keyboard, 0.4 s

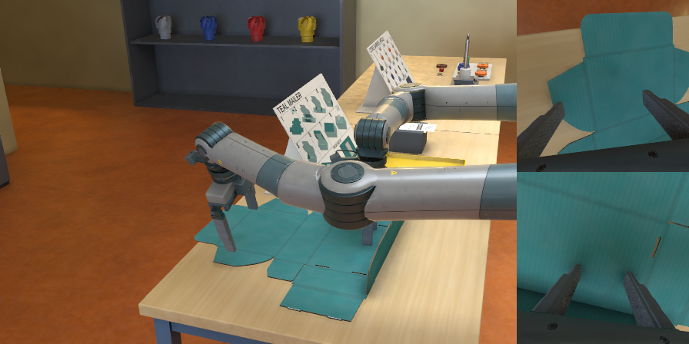R 239 716 1311, 0 100 0, 31 0 95, 70. L -74 660 1274, 14 93 33, 38 -36 85, 128. Base. Camera 1511, -2 38 92, 100 5 0

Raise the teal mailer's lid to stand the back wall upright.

R> x1 L> r1 w1
